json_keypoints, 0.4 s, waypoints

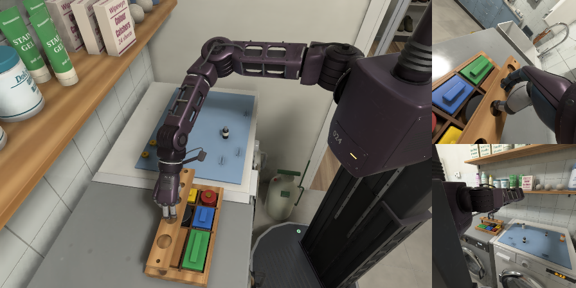R 534 -72 958, 1 1 -100, 42 91 2, 24, tips 13 21 104, 20 57 105, 5 57 105, -8 36 47, -18 35 43. Base. Camera 520 323 1603, -18 -67 -72, -96 27 -1
{"arm": {"points": [532.0, -73.0, 1078.4, 524.5, -91.4, 958.1, 542.9, -51.8, 958.8], "thumb": [12.7, 20.9, 104.0], "index": [19.8, 57.1, 105.2], "middle": [4.9, 57.2, 105.2], "ring": [-8.1, 35.7, 47.1], "little": [-18.3, 35.3, 42.9]}, "base": [0.0, 0.0, 0.000]}

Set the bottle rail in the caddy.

{"arm": {"points": [529.7, -70.7, 1076.6, 525.2, -82.5, 956.4, 537.5, -56.3, 956.8], "thumb": [14.9, 41.8, 97.1], "index": [18.6, 46.9, 102.2], "middle": [4.7, 47.3, 101.4], "ring": [-8.1, 35.8, 46.9], "little": [-17.9, 34.5, 42.7]}, "base": [0.1, 0.0, 0.000]}
